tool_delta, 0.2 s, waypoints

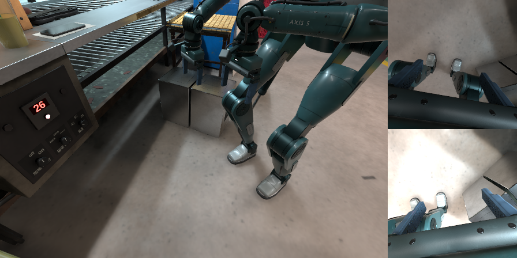R 1 377 743, 0 100 0, -51 0 86, 110. L 144 307 513, 0 100 0, -51 0 86, 110. Camera 935, 2 68 73, 100 -3 0

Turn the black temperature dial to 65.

R500500525 L500500526
